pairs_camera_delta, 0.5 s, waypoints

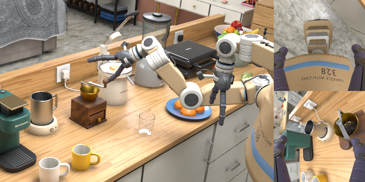R -148 -84 1860, -88 39 28, 46 52 72, 126, tips 0 -74 146, 0 74 147. L 269 66 1542, -9 90 43, -6 -44 90, 126, tips 0 75 146, 0 -74 147. Camera 1009, 10 -90 -43

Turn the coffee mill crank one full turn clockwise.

R: position x=+6 y=+8 z=-21 rotation rx=+0.7 ry=-1.6 rz=+1.3 thumb thumb_x=+0 thumb_y=+0 thumb_z=+0 index index_x=+0 index_y=+0 index_z=+0 | L: position x=+0 y=+0 z=+0 rotation rx=+0.0 ry=+0.0 rz=+0.1
